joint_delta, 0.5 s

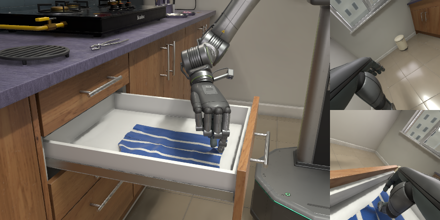R joints 0 32 101 54 -54 -29, 557 -387 615, 19 9 -98, 85 48 21, 19, tips 18 30 148, 18 81 149, 8 52 88, -11 48 78, -26 46 71. L joints 45 19 103 16 -109 16, 729 265 913, 0 0 -100, -100 0 0, 114, tips 18 13 147, 25 -124 148, 5 -125 149, -15 -125 145, -33 -123 122. Torso joints 624. Camera 1328 -280 998, -89 -29 -35, -31 95 1

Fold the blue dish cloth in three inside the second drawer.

R646520345571322331499t500500500i500500500m500500499r500500500l500500500 L500500501501499501500
